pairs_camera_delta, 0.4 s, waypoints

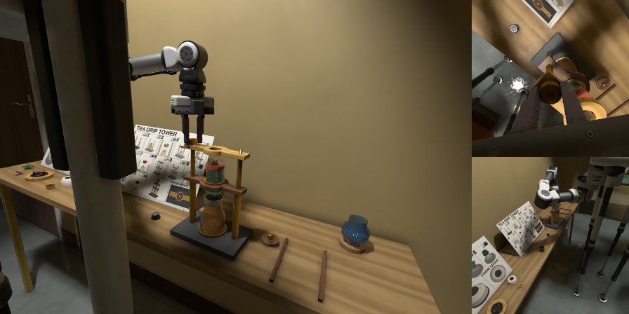R -125 -52 644, -5 96 28, 86 -10 50, 29. Base. Camera 432, 6 -96 -28

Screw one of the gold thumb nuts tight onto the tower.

position x=+0 y=+0 z=+0 rotation rx=-1.8 ry=+28.1 rz=+8.2 grip=-6 | base forward=+0 left=+0 turn_left=+0.0
